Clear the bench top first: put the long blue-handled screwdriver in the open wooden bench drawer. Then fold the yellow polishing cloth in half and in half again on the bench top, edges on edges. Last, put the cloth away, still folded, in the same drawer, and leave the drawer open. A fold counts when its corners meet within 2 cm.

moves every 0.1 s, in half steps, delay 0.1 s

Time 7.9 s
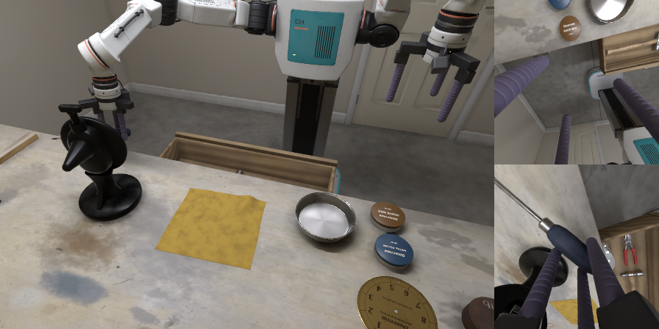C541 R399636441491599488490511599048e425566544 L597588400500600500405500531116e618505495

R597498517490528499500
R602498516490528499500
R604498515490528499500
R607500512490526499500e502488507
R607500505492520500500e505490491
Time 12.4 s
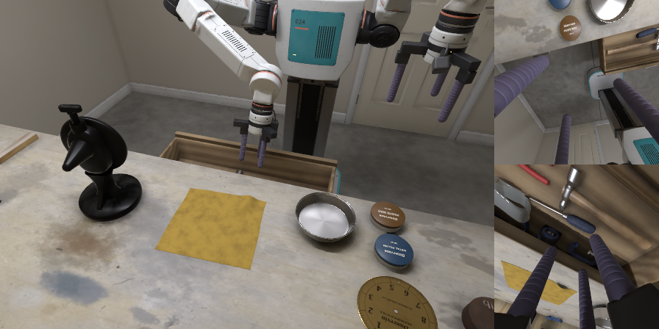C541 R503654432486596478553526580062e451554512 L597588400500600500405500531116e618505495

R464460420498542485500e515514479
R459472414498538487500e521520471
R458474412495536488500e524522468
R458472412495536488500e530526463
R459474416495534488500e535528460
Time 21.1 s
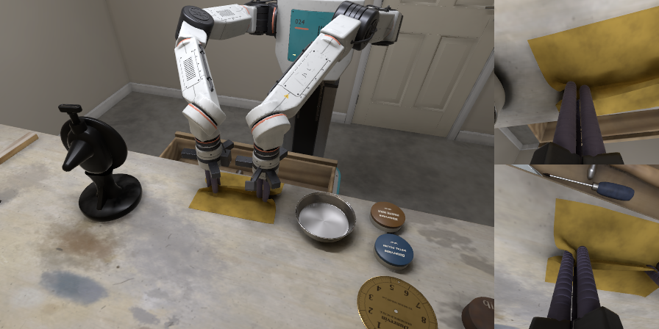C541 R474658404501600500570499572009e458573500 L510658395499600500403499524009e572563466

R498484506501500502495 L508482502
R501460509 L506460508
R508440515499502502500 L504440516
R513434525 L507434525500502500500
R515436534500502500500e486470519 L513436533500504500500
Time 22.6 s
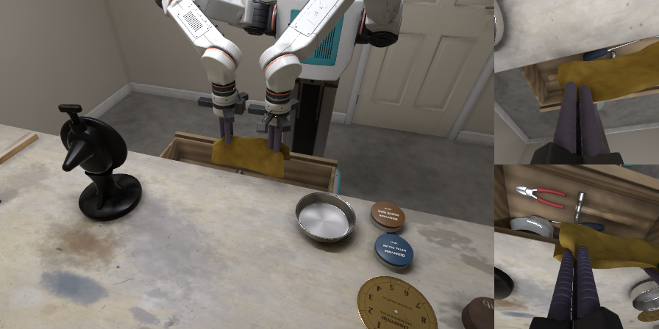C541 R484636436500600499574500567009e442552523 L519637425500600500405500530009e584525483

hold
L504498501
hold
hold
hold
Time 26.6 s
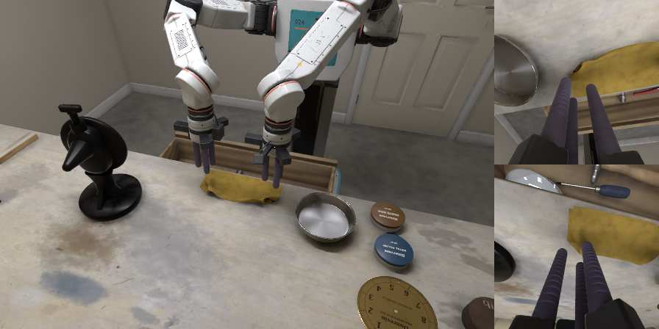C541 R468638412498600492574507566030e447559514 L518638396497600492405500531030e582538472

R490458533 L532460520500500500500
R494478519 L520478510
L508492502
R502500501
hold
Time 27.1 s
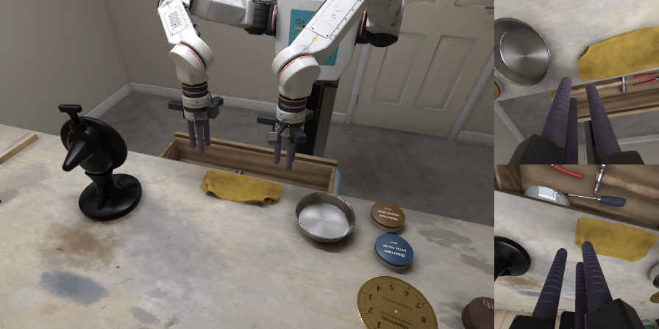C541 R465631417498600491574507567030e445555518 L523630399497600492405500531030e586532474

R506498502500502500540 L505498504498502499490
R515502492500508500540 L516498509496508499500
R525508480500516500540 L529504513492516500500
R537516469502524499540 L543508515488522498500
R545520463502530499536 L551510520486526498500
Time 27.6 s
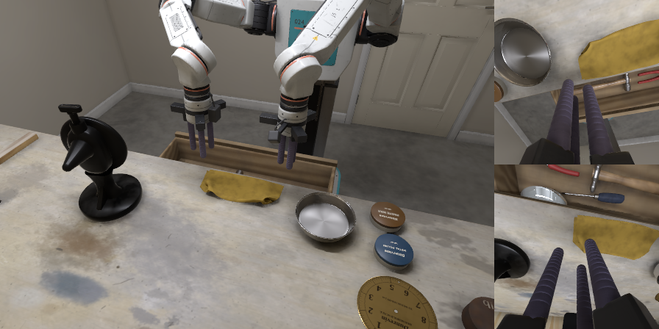C541 R468632415498600492578507562055e447555515 L525631400497599489407502537020e588529476

R548522460502532499500e550520446 L552510522484530499500e537464515
R546520460501532496500 L551510524484530497500e537468515
R546524460501532496500 L549510523484530497500
R546528460501532498500 L550512521484530497500
R548544465501526498500 L552512522484530497500
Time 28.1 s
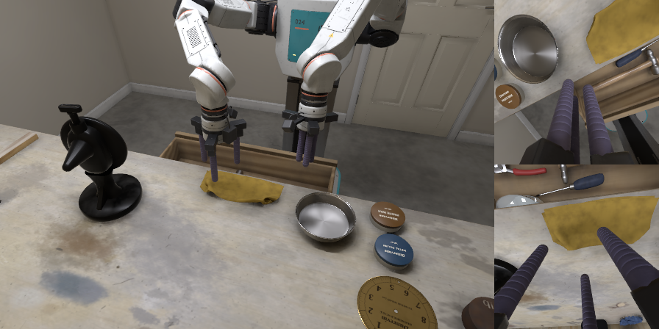C541 R481639402499600496594503533091e464560499 L540635406494596474422512562020e599516484

R546560472501520498500 L549510523484528497500
R531564482498512499500 L540508520488524498500
R517558493 L531506516490518499500
R506548500e506536487 L516502509494510498500
R501534502498498499484e500532492
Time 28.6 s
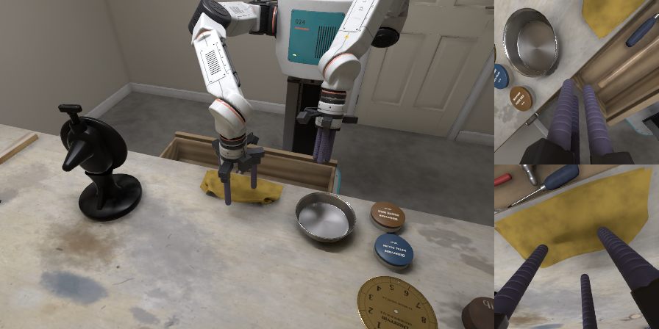C541 R489654397499600497598501520091e472568493 L550638410488593465437521575020e604511489

R500520506
R501508511499500502490
R505510512500500500490 L502500501
R505510512500500500490
R504510514500500500490
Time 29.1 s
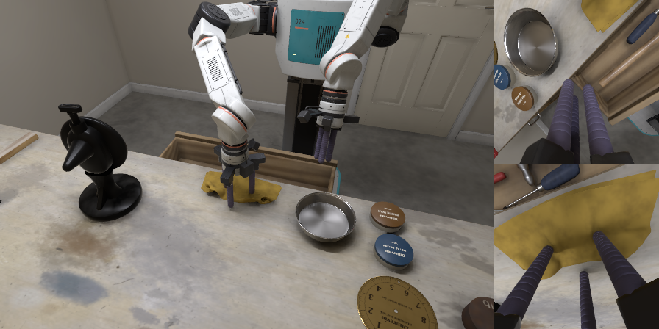C541 R490658398499600497598502520078e470569494 L551638411489593464438522576020e604511489

R504510514500500500490
R502510513500498500490
R502510513500498500490
R502510513500500500490
R502510513500500500490
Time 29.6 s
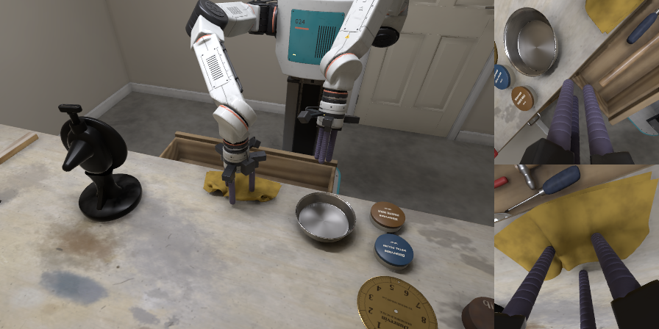C541 R491658400499600497598502521062e469568495 L551638411489593464438522576020e604511489

R501510511500500500490
R501508509500500500490
R501508504500500500490
R501508502500500500490
R501508502500500500490
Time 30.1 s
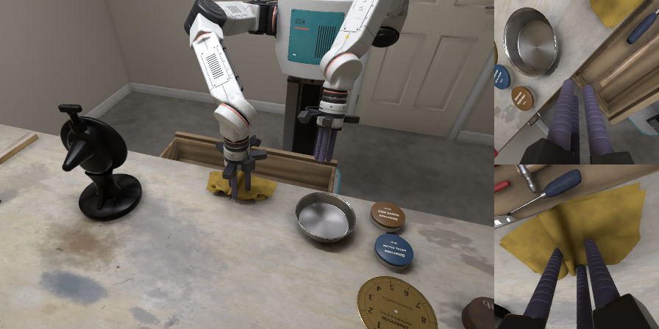C541 R491658401499600497598502520038e468567495 L551638411489593464438522576020e604511489

R501508502500500500490
R499508504500500500490
R499508504498500499490
R499508502498498499491
R499508502500498500491
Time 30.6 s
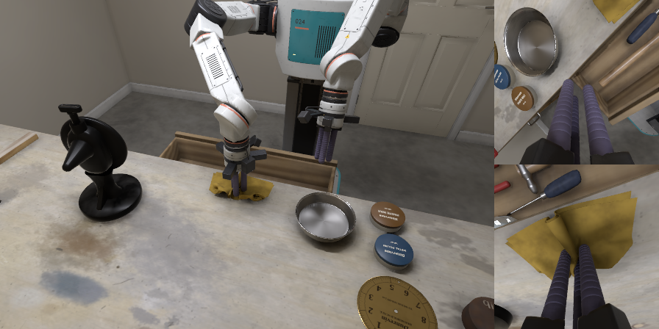C541 R491658401499600496598502520013e468567496 L551638411489593464438522576020e604511489

R501508502500500500495
R501508502500500500495
R501508502500500500495
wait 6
L500500500
hold
hold
L500498500
hold
R501504502
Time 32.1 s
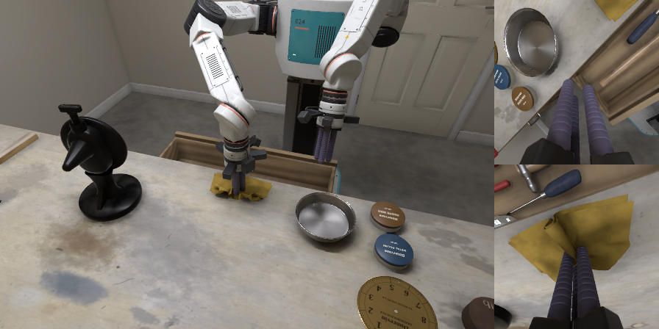C541 R491658401499600497598502521009e468567495 L551638411489593464438522576020e604511489

R501486504502500499500
R502464507504498499500
R503442509504494499500e503486503
R506432514502490499500e498482506
R505430518502486501500e497476510
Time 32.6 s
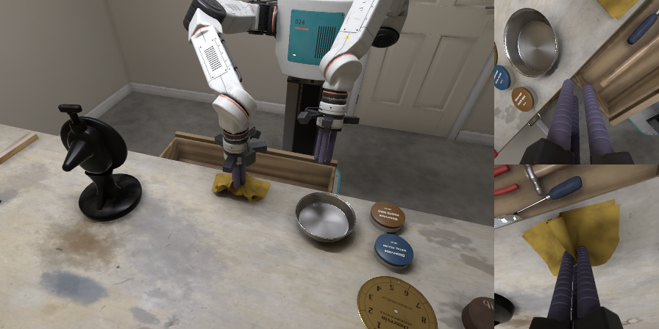C541 R491649402500600499597500524009e468564496 L551638410489593465438521576020e604511489

R508432523502480501500
R510442530502466501500
R514454538502454501500
R517470541502446501500e476496518
R517486541501444498500
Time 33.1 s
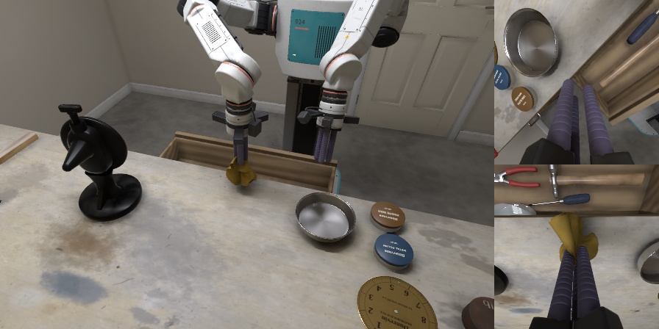C541 R494634410499600499585501552009e464555502 L551638410489593464438521576020e604511489

R516498543501442498500
R517500541502442501500
R519500541502442501500e478516510
R519500541500442500500e476520511
R517500541500442500500e478518512
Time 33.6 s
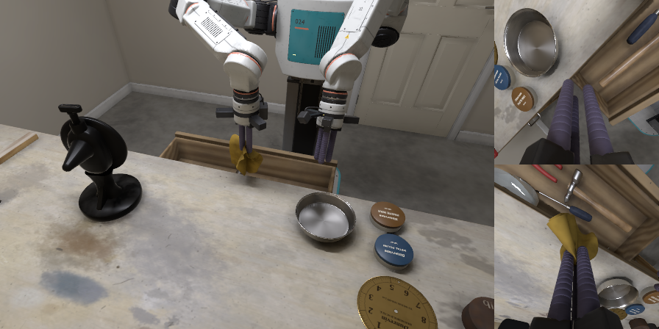C541 R499634422500600499539500592009e453557509 L551638410489593464438521576020e604511489

R517500541502442501500e480518511
R519500541502442501500e481518509
R517500539500444500500e480518511
R515500534500454500500e485516508
R511500526500464500500
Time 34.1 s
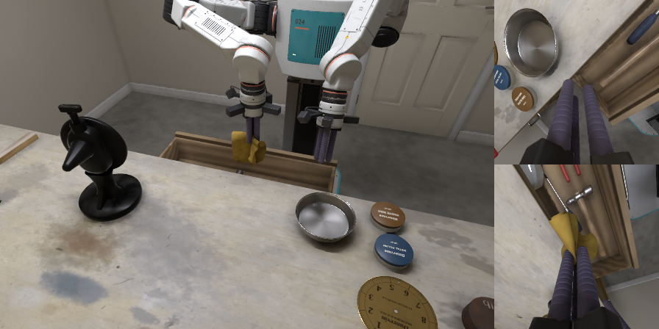C541 R503634431500600499492501600009e448560512 L551638410489593464438522576020e604511489

R508498515502480501500
R504500507502494501500
hold
hold
hold
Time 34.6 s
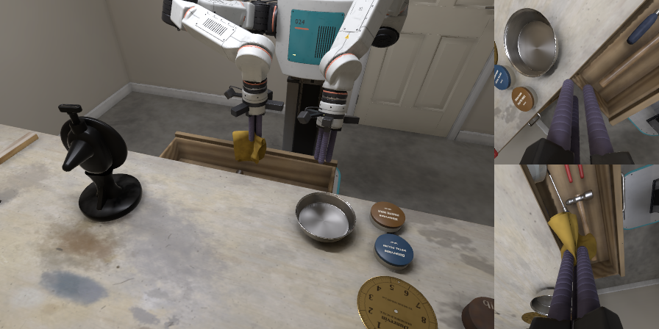C541 R504634434500600500479500598009e447561513 L551638410489593464438522576020e604511489

hold
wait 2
R501516502
R501536502
R501554502
R501560498e497542489
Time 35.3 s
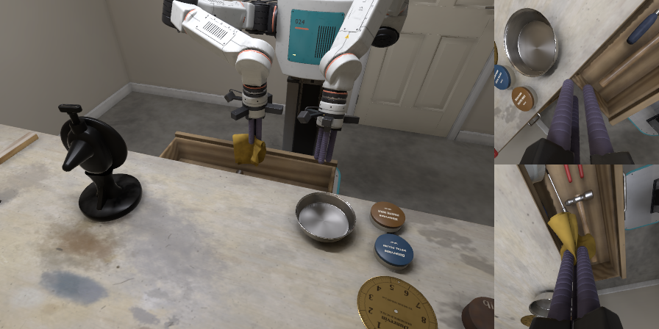C541 R504640434500600500479500598009e446564512 L551638410489593464438522576020e604511489

R496556484
R491544468498500499500
R487528454
R483512447
R481504444e528522471
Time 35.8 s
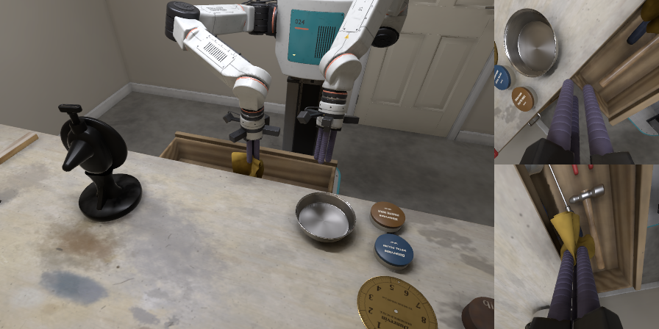C541 R502652427500600500479500598009e449571508 L551638410489593464438522576020e604511489

R482504442e533522468
R482506442e538522465
R481502444e537522469
R481500444e542522467
R482500442e548524465
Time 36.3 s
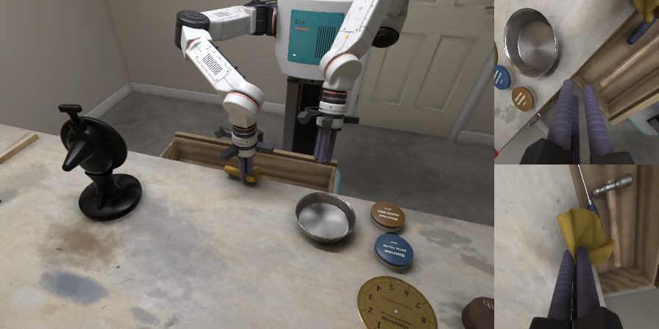C541 R496654411500600501479499598009e457576500 L551638410489593464438522576020e604511489

R483502445
R484502449
R491498468
hold
R499496502
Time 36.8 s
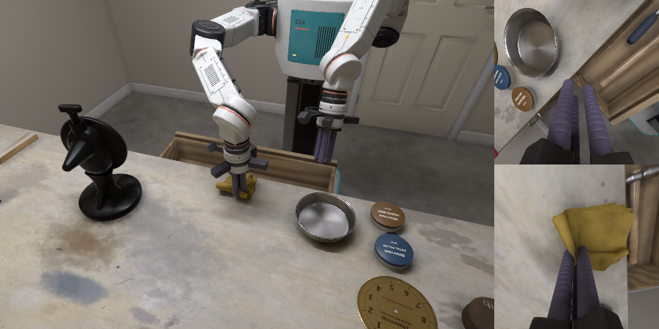C541 R492655397500600501479500598009e469581493 L551638410489593464438522576020e604511489

hold
hold
R501496502500500500523
hold
R501494502
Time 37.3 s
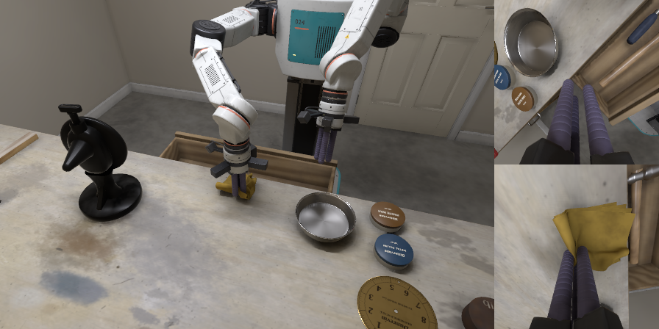C541 R492655397500600500479500598009e469580493 L551638410489593464438522576020e604511489

R500492500
R499472496495500503500
R497450489491498503500
R496438484486490506500
R497442482485482508500e496482505
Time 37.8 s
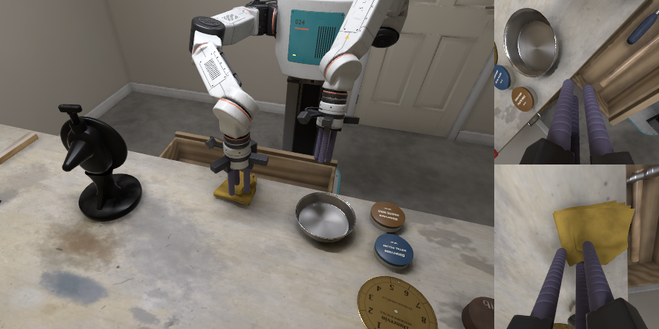C541 R491649395499600496479503598032e468577493 L551638410489593464438521576020e604511489

R499450483485476508500e495492503
R499462483487474509500
R500470487489476507500
R500476492490482505500
R501486496495490503500
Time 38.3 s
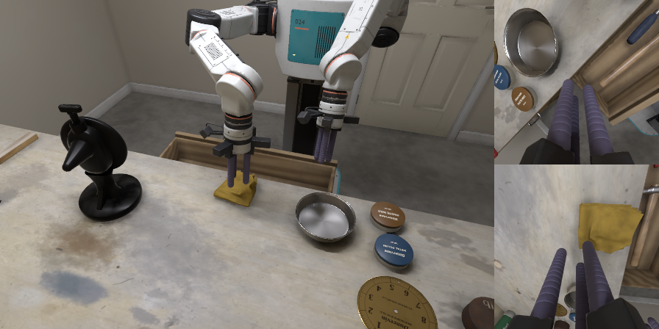C541 R491637390494598483458513590032e466572496 L551638410489593464438522576020e604511489

hold
hold
hold
hold
R491510510498494501497
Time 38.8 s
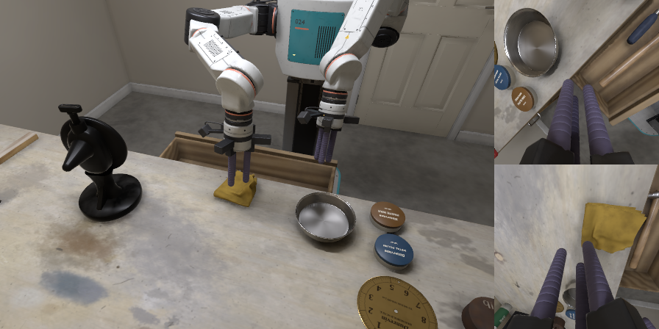C541 R491636389494598481454514588032e465572496 L551638410489593464438522576020e604511489

R482526519497488503497
R471540527498484506500
R466544529498480506500
R471540527499482504500e464532522
R479532521499486504500
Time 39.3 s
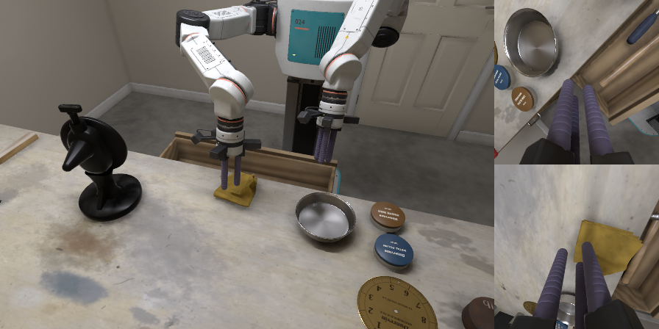C541 R484645395493597478442514580029e457575501 L551638410489593464438521576020e604511489

R490516512
R498504506
R501498502500500500500
hold
R501498502501500498500
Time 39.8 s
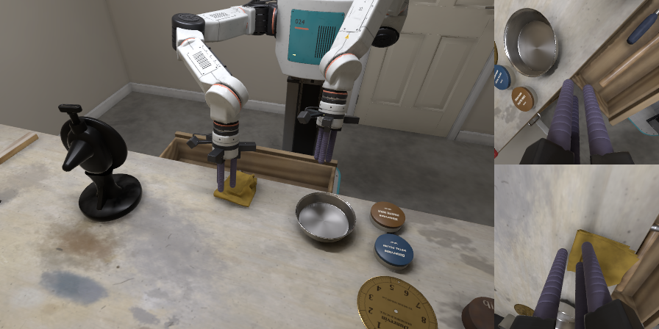C541 R482648397493597477438514577029e452578504 L551638410489593464438522576020e604511489

R504504501502498488500
R504510501503498478500
R504516501501498475500
R504520501501496477500
R504520501500498485500
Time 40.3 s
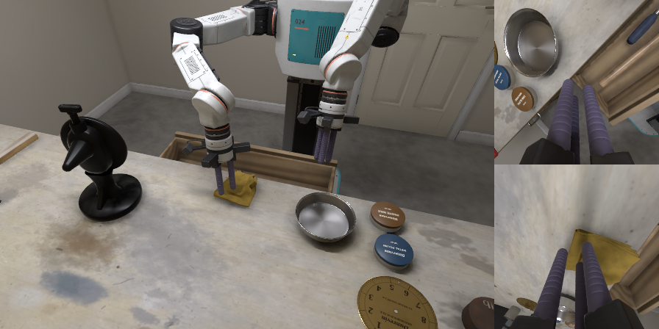C541 R482652396508597479439522577029e451581505 L551638410489593464438522576020e604511489

R503520503502500494500
R502510501501500498500
hold
R499498496
R497498491
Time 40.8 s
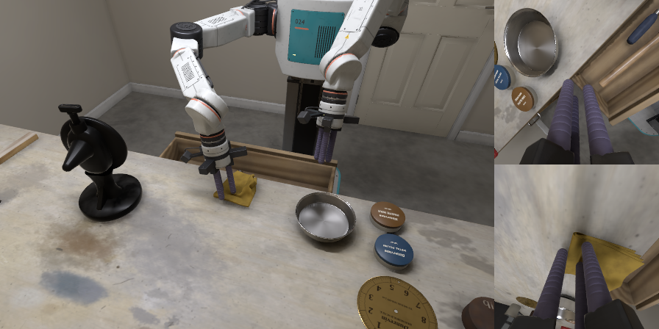C541 R482655396513597479440524576029e451585505 L551638410489593464438522576020e604511489

R495498488
R495498488
R495498488
R495496488
hold
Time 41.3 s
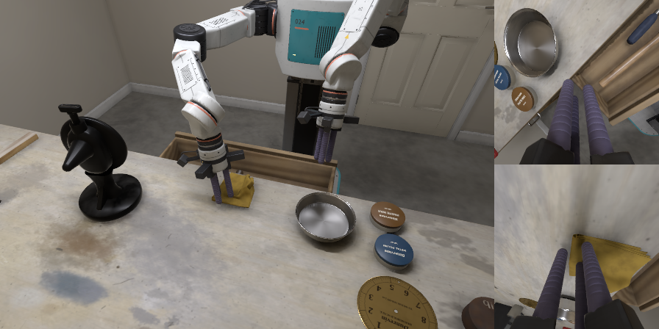C541 R481655392513597480440524576029e453585502 L551638410489593464438522576020e604511489

hold
hold
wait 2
R499496502
hold
hold
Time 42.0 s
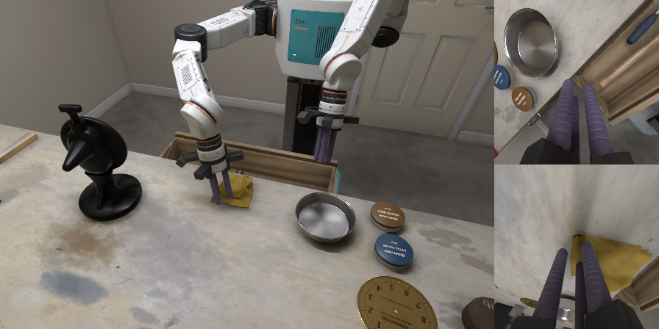C541 R480655392513597479440524576029e454585502 L551638410489593464438522576020e604511489

hold
Le508508486
Le522510477
Le530512471
Le532514470
Le535516469
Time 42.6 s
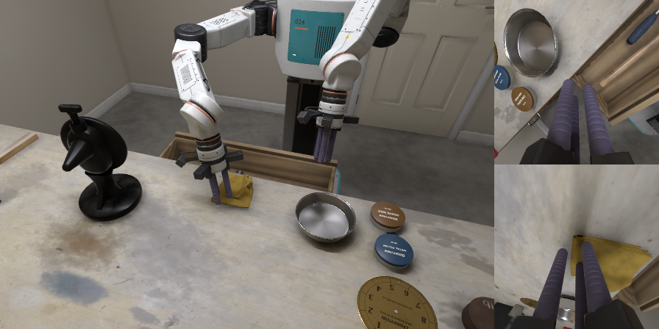C541 R480655392513597479440524576029e454585502 L551638410489593464438522576020e608512487

Le537518467
Le538520465
Le538522465
Le540526466
Le540530464
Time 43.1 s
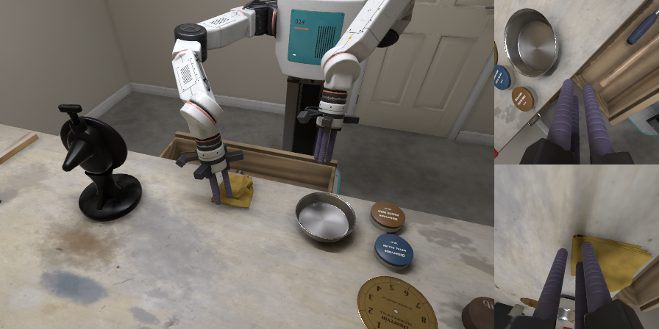C541 R480655392513597479440524576029e454585502 L551638410489593464438522576020e621517478

Le541532462
Le541534462
L501500502e540538464
Le540542464
Le538546464
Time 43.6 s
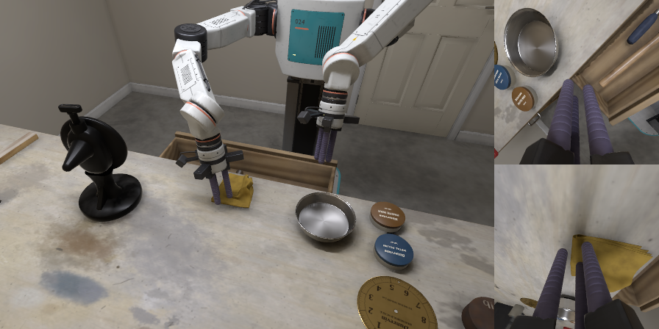C541 R480655392513597479440524576029e454585502 L551638410489593464438522576020e630523471

L495498503498502501500e528542469
R501498502 L469500505493504504500e496524480
L439502509487506509500e459506490
L410502514479508513500e432496498
L392502517474508515500e416496502
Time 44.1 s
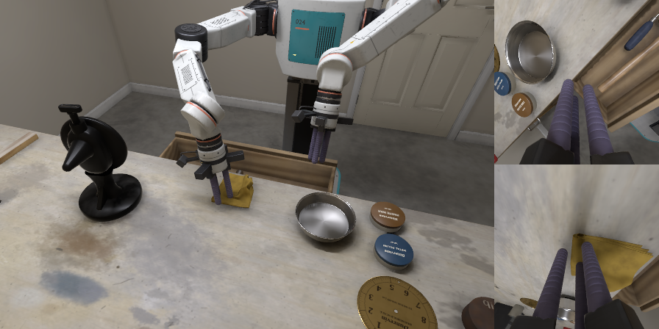C541 R481655391513597479440524576029e454585502 L544639411485590460440523576020e633529466

L388504518474510517500e408502501
L388504516474510517500e410510500
L388502518474510517500e413522497
L388502518474510517500e418534494
L388504516474510517500e419544490
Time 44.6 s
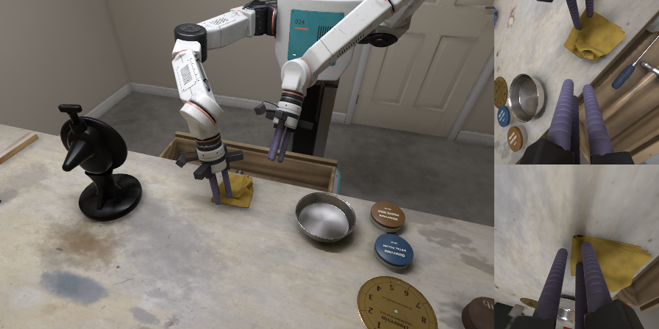C541 R480655392513597479440524576029e454585502 L514640415469576443442533574020e609530467

L390508512474510515500e422554489
L396520500479508513500
L403532487487506509500
L423542479
L448544480497502503500
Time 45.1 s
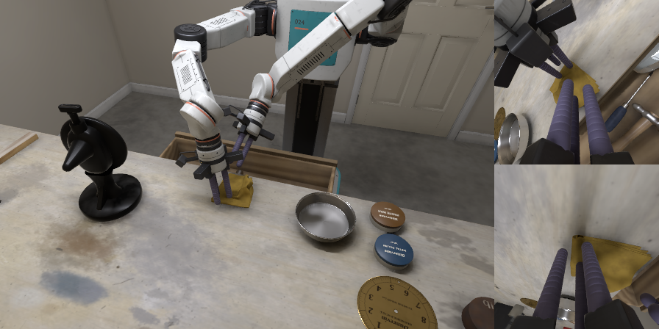C541 R480655392513597479440524576029e454585502 L484645415457560432443540572020e588544465

L475536486
L495526494
hold
hold
L504504501
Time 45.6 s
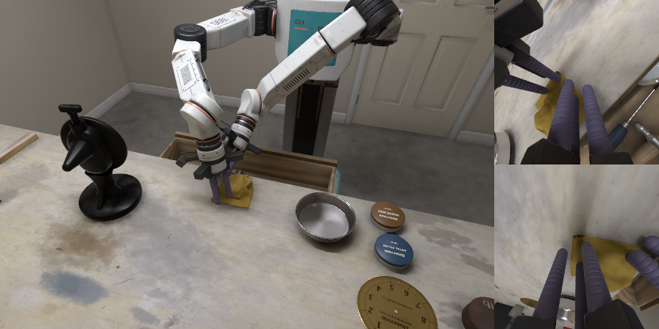C541 R480655392513597479440524576029e454585502 L477653412456558432443541572019e581553464

hold
R502498501
R501500496
R500500492
R501500490
R499498489
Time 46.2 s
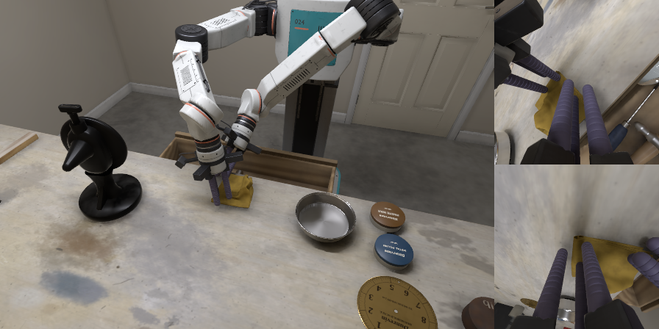C541 R480655391513597480440524576029e455586501 L477653412456558432443541572019e581554464

R499498489
R499496489
hold
R502498499
hold
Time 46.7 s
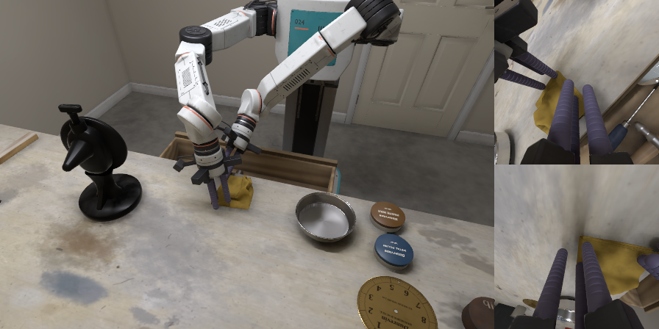C541 R479655388513597480440524576029e459586498 L477653412456558432443541572019e581553464

hold
R502478501499500502500e508502494 L504484507499500498521
R502458494499500504500 L507468517494502492500
R503454478497496516500 L525474535482508478500
R505460462496494528521 L546492549467512463539e472470536
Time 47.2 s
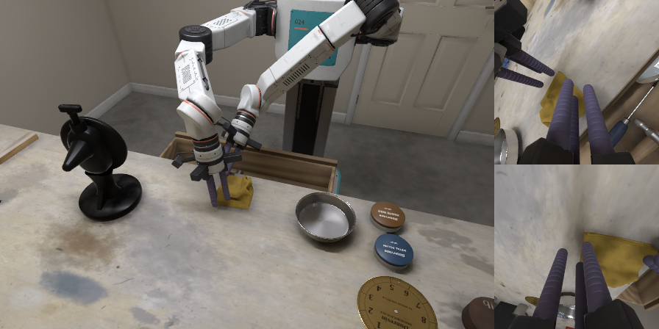C541 R479650386511597479439523576029e459585498 L478650414457558430446546571029e581550466

R508468459498494529500 L553504552460514454500e478496518
R505478464497496524500 L551508545460516454500e489522497
R504490480498498514500 L545516530460516454500e494544479
R501496496 L537522515458514454500e491560474
R499496502499500502500 L530528503458514454500e488566478
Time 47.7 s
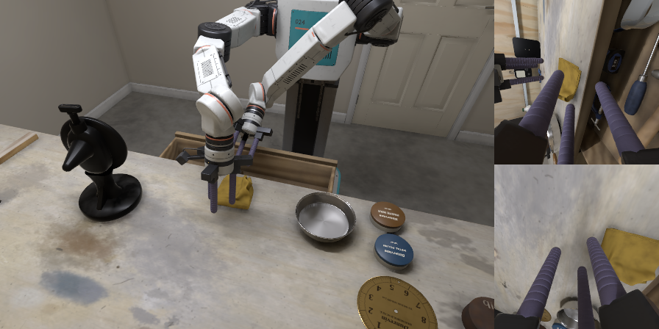C541 R480644377493597477433512573050e474581490 L490652425468546417484584552060e577550468

L528528496461514457500e492568477
L518516495477508474500e499550481
L509506499492502491500
L504500501
hold
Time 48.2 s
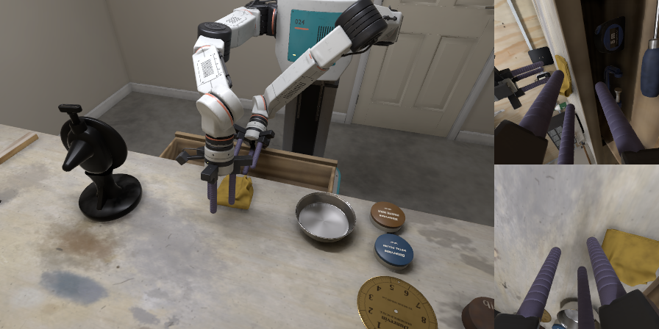C541 R479644377493597477433512573050e474581490 L494657425471534411511594533060e576562464

hold
R503498503
R505500504
hold
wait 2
R506518506500496500500 L497504495500500500496
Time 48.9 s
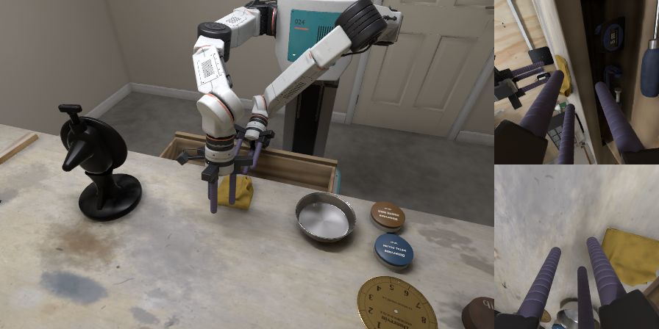C541 R480645377493597477433512573050e474581490 L494657425471534411510594533060e576562464

R508540507499492502500 L491512487
R508550507501492502500 L489514482
R510544509501494502500 L490512484
R514528521499494502500 L496506493
R515512534e464508516 Le501506498
